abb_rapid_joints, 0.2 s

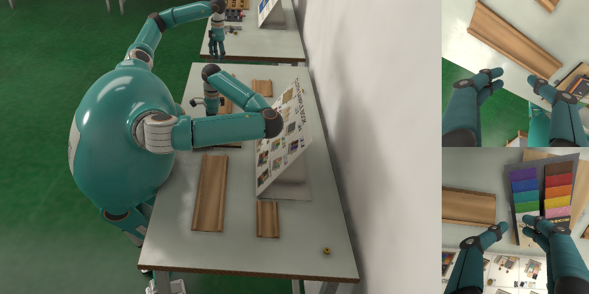R joints 105 38 -63 129 96 -98 36, 297 -12 950, 1 0 -100, 21 98 0, 23, tips 0 -21 146, 12 19 147, -12 19 147. L joints 80 89 -35 102 -79 109 -46, 450 380 1043, 0 0 -100, 13 -99 0, 40, tips 0 29 145, 12 -28 146, -12 -28 146. Torso joints 430. Base. Camera -58 -1113 1813, 26 72 -64, 94 -33 1
T_ROB_R: MoveAbsJ [104.6,37.9,-63.1,129.0,95.6,-97.5,35.7], vmax, fine, tool0;
T_ROB_R: g_MoveTo 22.8;
T_ROB_R: Set_thumb [0.0,-20.6,145.8];
T_ROB_R: Set_index [11.5,19.4,146.5];
T_ROB_R: Set_middle [-11.5,19.3,146.7];
T_ROB_L: MoveAbsJ [79.8,89.3,-35.1,102.2,-78.5,108.8,-45.9], vmax, fine, tool0;
T_ROB_L: g_MoveTo 39.9;
T_ROB_L: Set_thumb [0.0,29.2,145.5];
T_ROB_L: Set_index [11.5,-27.8,146.4];
T_ROB_L: Set_middle [-11.5,-27.8,146.5];
Set_torso [430.0];
Set_base [0.0,0.0,0.0];

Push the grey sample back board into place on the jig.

T_ROB_R: MoveAbsJ [102.9,38.6,-62.1,131.4,95.2,-98.1,12.3], vmax, fine, tool0;
T_ROB_R: g_MoveTo 21.4;
T_ROB_R: Set_thumb [0.0,-20.3,145.7];
T_ROB_R: Set_index [11.5,18.5,146.5];
T_ROB_R: Set_middle [-11.5,19.1,146.8];
T_ROB_L: g_MoveTo 39.6;
T_ROB_L: Set_thumb [0.0,28.7,146.0];
T_ROB_L: Set_index [11.5,-27.4,146.3];
T_ROB_L: Set_middle [-11.5,-28.0,146.4];
